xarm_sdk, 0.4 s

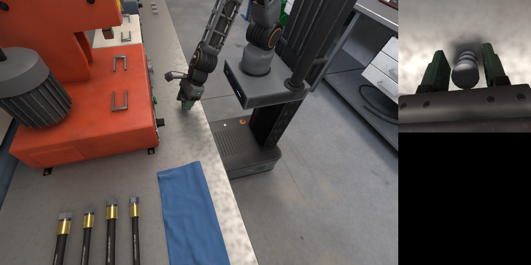R 447 169 29, 45 8 -89, 19 -98 1, 48. Camera 525 728 578, -15 -58 -80, -97 24 1
arm.set_servo_cartesian([446.9, 168.8, 29.2, 179.5, -27.3, 11.2])
arm.set_gripper_position(430)

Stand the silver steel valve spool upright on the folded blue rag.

arm.set_servo_cartesian([447.5, 168.2, 29.2, 179.5, -27.3, 10.7])
arm.set_gripper_position(340)
